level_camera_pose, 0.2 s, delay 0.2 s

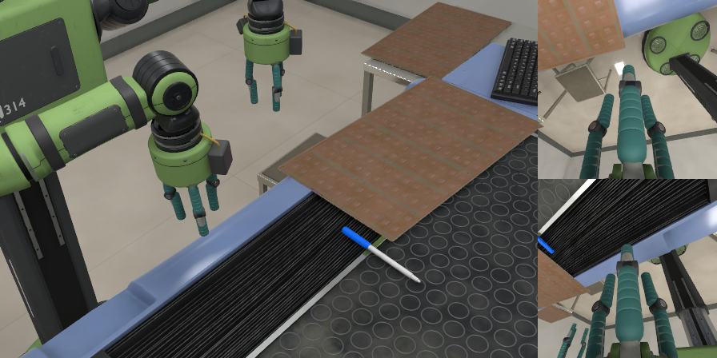R -124 620 687, 7 100 7, -69 10 -72, 44. L -23 648 1042, 0 100 0, -57 0 -82, 44. Camera 814, -2 63 78, 100 4 0
R469655422507600507431510428044 L494662511500600500443500418044

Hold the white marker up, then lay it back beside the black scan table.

R473654424516597517431524431044 L505672502500600500464500407044
